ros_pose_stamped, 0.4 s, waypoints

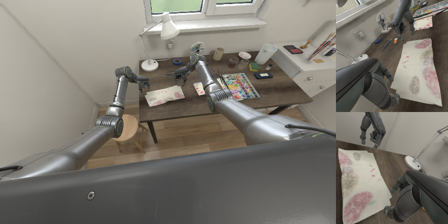R 790 -195 54, -11 -1 -99, 65 76 -8, 25, tips 18 26 148, 18 86 149, 8 52 88, -12 48 79, -25 46 71. L 744 82 53, -14 -4 -99, -76 65 8, 23, tips 18 -27 148, 18 -85 150, 8 -51 88, -12 -48 79, -26 -46 71. Camera 126 -9 728, 51 -7 -86, -13 -99 0
right_pose: {position: {x: 0.7901, y: -0.1947, z: 0.0537}, orientation: {x: -0.348, y: -0.936, z: 0.024, w: 0.050}}
right_gripper: {position: 0.0250}
right_thumb: {thumb_x: 0.0177, thumb_y: 0.0263, thumb_z: 0.1477}
right_index: {index_x: 0.0180, index_y: 0.0860, index_z: 0.1492}
right_middle: {middle_x: 0.0076, middle_y: 0.0521, middle_z: 0.0879}
right_ring: {ring_x: -0.0116, ring_y: 0.0479, ring_z: 0.0786}
right_little: {little_x: -0.0252, little_y: 0.0463, little_z: 0.0708}
left_pose: {position: {x: 0.7441, y: 0.0823, z: 0.0532}, orientation: {x: 0.420, y: -0.905, z: -0.009, w: 0.071}}
left_gripper: {position: 0.0229}
left_thumb: {thumb_x: 0.0179, thumb_y: -0.0272, thumb_z: 0.1482}
left_index: {index_x: 0.0182, index_y: -0.0846, index_z: 0.1495}
left_middle: {middle_x: 0.0079, middle_y: -0.0513, middle_z: 0.0881}
left_ring: {ring_x: -0.0119, ring_y: -0.0482, ring_z: 0.0785}
left_little: {little_x: -0.0256, little_y: -0.0463, little_z: 0.0712}

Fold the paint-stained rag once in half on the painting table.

right_pose: {position: {x: 0.7775, y: -0.2049, z: 0.0450}, orientation: {x: -0.487, y: -0.871, z: -0.012, w: 0.065}}
right_gripper: {position: 0.0236}
right_thumb: {thumb_x: 0.0176, thumb_y: 0.0270, thumb_z: 0.1477}
right_index: {index_x: 0.0181, index_y: 0.0832, index_z: 0.1490}
right_middle: {middle_x: 0.0076, middle_y: 0.0521, middle_z: 0.0888}
right_ring: {ring_x: -0.0116, ring_y: 0.0478, ring_z: 0.0787}
right_little: {little_x: -0.0249, little_y: 0.0463, little_z: 0.0707}
left_pose: {position: {x: 0.7599, y: 0.0640, z: 0.0481}, orientation: {x: 0.292, y: -0.956, z: -0.010, w: 0.007}}
left_gripper: {position: 0.0156}
left_thumb: {thumb_x: 0.0180, thumb_y: -0.0308, thumb_z: 0.1475}
left_index: {index_x: 0.0187, index_y: -0.0789, index_z: 0.1485}
left_middle: {middle_x: 0.0078, middle_y: -0.0516, middle_z: 0.0879}
left_little: {little_x: -0.0253, little_y: -0.0464, little_z: 0.0713}
